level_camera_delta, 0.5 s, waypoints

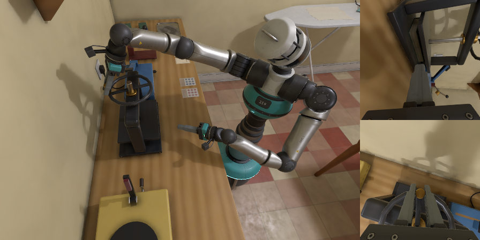R -282 524 547, -43 89 -16, -35 -1 94, 18. L 8 752 536, -91 20 37, -19 -98 8, 0. Camera 1635, 1 79 61, 100 -1 0

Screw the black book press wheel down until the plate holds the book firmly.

R545499608503500497497 L501500500500500500501
